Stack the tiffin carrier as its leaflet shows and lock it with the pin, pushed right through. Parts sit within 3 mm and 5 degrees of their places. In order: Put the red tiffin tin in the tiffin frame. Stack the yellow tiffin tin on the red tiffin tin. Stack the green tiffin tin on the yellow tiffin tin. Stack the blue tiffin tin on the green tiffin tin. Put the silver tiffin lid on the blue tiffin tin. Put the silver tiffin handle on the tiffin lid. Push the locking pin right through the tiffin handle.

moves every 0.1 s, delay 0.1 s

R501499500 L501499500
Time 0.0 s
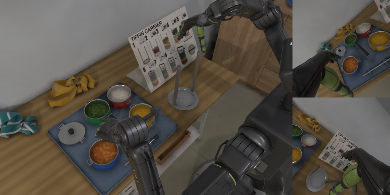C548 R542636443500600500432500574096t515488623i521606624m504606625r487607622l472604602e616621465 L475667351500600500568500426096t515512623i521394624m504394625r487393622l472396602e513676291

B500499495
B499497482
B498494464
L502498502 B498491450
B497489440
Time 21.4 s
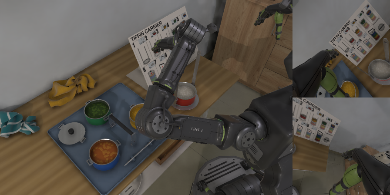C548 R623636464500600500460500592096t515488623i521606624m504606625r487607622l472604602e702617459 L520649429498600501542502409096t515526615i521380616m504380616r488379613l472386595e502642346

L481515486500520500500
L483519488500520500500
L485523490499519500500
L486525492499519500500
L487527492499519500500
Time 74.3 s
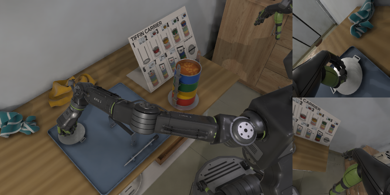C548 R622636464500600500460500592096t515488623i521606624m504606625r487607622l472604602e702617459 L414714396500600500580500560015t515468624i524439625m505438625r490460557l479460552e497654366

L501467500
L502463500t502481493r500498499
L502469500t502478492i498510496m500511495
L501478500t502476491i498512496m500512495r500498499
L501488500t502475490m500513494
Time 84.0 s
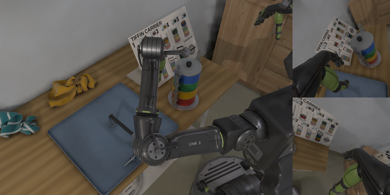C548 R623636464500600500460500592096t515488623i521606624m504606625r487607622l472604602e702617459 L506658418502600500483501401048t515485624i524422625m506422625r490460566l479461559e501656336

L465531476500518501500
L466533477499518501500
L466533477499518501500
L466533477499518501500
L466533477500518502500
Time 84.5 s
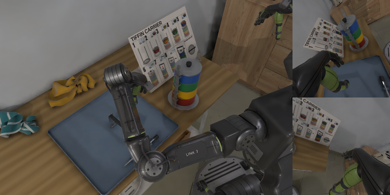C548 R623636464500600500460500592096t515488623i521606624m504606625r487607622l472604602e702617459 L487676404502600500452501412048t515485624i524422625m506422625r490460566l479461559e501670332

L466533478500517502500
L469530479499516501500
L476523484499513501500
L484515489500509501500
L492507495
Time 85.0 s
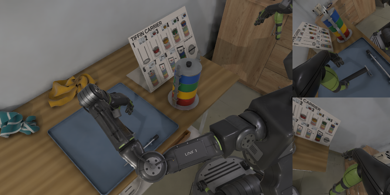C548 R623636464500600500460500592096t515488623i521606624m504606625r487607622l472604602e702617459 L472691394501600500431501428048t515485624i524422625m506422625r490460566l479461559e501671332

hold
hold
hold
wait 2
L501498501
hold
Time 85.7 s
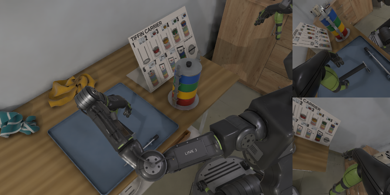C548 R623636464500600500460500592096t515488623i521606624m504606625r487607622l472604602e702617459 L471692394500600500430500428048t515485624i524422625m506422625r490460566l479461559e501671333

hold
L501499501
hold
L501500500t500495500i500505500m500505500
L501507500
L501514500
L501518501t500494499i499502500m500503499r500500499
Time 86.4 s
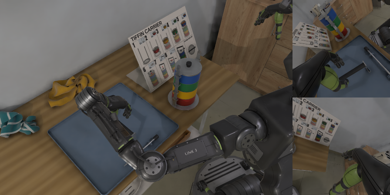C548 R623636464500600500460500592096t515488623i521606624m504606625r487607622l472604602e702617459 L472695394500600499430500428039t515480624i524427625m506427625r490460566l479461559e501672332

L501518501501500501500t500499500i500500501m500501500r499500500e502507494
L501515500t500494500i500503500m500504500r500500499
L501512500t500502501i501500500m500499501r500500501
L501506500i500499500
Li500498500
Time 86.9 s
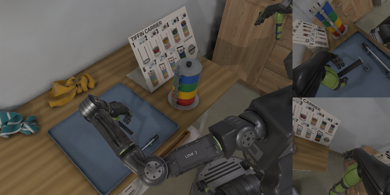C548 R623636464500600500460500592096t515488623i521606624m504606625r487607622l472604602e702617459 L472703394500600500430500428035t515478624i524428625m506428625r490460566l479461559e502675330

L501499501
hold
Lt500493500i500506500m500506500
Lt500487500i500512500m500513500
Lt500487500i500512500m500513500
Lt500489500i500511500
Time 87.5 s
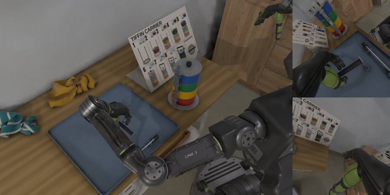C548 R623636464500600500460500592096t515488623i521606624m504606625r487607622l472604602e702617459 L472703394500600500430500428016t515469625i524437625m506438626r490460566l479461559e502676330

Lt501493498i499504499m500504498r500500499
Lt502484494i498507497m499508496r500500497l500500498
Lt503475489i498511495m499512494
Lt503474489i498512495m499512494r500500497l501500497
Li498514495m499514493r500500497
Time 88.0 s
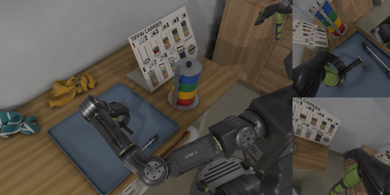C548 R623636464500600500460500592096t515488623i521606624m504606625r487607622l472604602e702617459 L472703394500600500430500428010t515465624i524439625m506440625r490460563l479460557e502676330

Lr500500497l501499498
Lr500500497l500499498
Lt502475489m500513494r500500497l500500498
Ll500500498
Lr500499497l500499498
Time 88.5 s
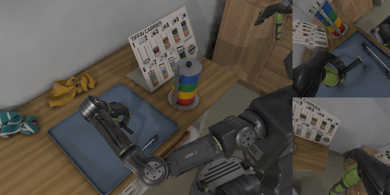C548 R623636464500600500460500592096t515488623i521606624m504606625r487607622l472604602e702617459 L472703394500600500430500428010t515465624i523440625m506440625r490460559l479460554e502676330

hold
L501497500
L501489501r500499499l500499498
L501478501
L502468501
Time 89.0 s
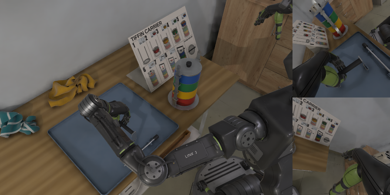C548 R623636464500600500460500592096t515488623i521606624m504606625r487607622l472604602e702617459 L472698394500600501430500428010t515465624i524440625m506440625r490459557l478458551e502674331

L503464501r499499499
L502469501
L501479501
L501489501
hold
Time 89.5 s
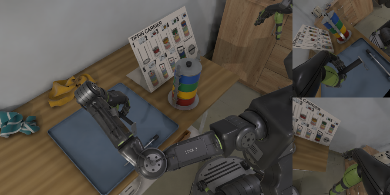C548 R623636464500600500460500592096t515488623i521606624m504606625r487607622l472604602e702617459 L472685394500600500430500428010t515465624i524440625m506440625r490458556l478458551e501668333

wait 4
L501499500
hold
L501499500
hold
hold
L507490504500496500500
L515480508500491500500t501475490r500499500
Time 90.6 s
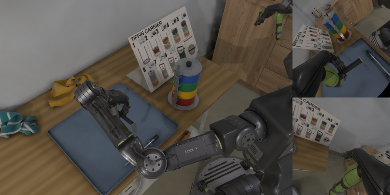C548 R623636464500600500460500592096t515488623i521606624m504606625r487607622l472604602e702617459 L473684395500600500432500427010t515465624i524440625m506440625r490458556l478458551e501668333

L521470511500487500500
L525463514500484500500
L526458515500482500500
L525457514500482500500
L524456513500481500500
